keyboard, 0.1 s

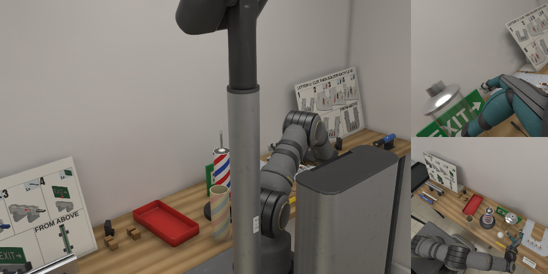R 191 668 1420, -95 26 18, 18 0 98, 81, tips 12 -10 103, 18 88 105, 3 90 105. Base. Camera 831, -2 39 92, 100 6 0

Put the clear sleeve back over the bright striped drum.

> a13 w3 x1
